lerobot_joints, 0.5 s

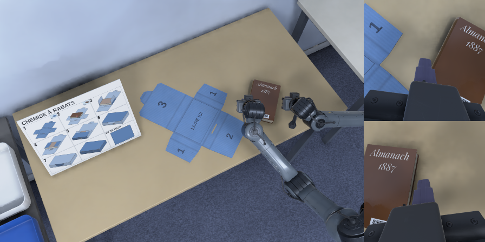R joints 52 6 -67 84 40 -106 47, 609 -33 65, 53 -31 -79, -50 -87 0, 0. L joints 38 -10 14 78 -46 -81 8, 704 137 64, 53 -30 -79, -50 -87 0, 0. Torso joints 308. Base. Camera 192 787 1520, 36 -23 -90, -53 -85 0
{"right_j1.pos": 51.6, "right_j2.pos": 5.9, "right_j3.pos": -67.2, "right_j4.pos": 84.2, "right_j5.pos": 40.3, "right_j6.pos": -106.4, "right_j7.pos": 47.1, "right_grip.pos": 0, "left_j1.pos": 38.3, "left_j2.pos": -10.2, "left_j3.pos": 14.3, "left_j4.pos": 78.0, "left_j5.pos": -46.0, "left_j6.pos": -81.2, "left_j7.pos": 7.6, "left_grip.pos": 0, "t1.pos": 308.4, "forward.pos": 0.0, "left.pos": 0.0, "turn_left.pos": 0.0}

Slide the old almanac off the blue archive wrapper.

{"right_j1.pos": 38.4, "right_j2.pos": 6.1, "right_j3.pos": -45.8, "right_j4.pos": 91.7, "right_j5.pos": 31.6, "right_j6.pos": -92.1, "right_j7.pos": 21.4, "right_grip.pos": 0, "left_j1.pos": 29.0, "left_j2.pos": -1.6, "left_j3.pos": -5.1, "left_j4.pos": 93.2, "left_j5.pos": -28.3, "left_j6.pos": -83.6, "left_j7.pos": 26.0, "left_grip.pos": 0, "t1.pos": 308.6, "forward.pos": -0.1, "left.pos": 0.1, "turn_left.pos": 0.0}
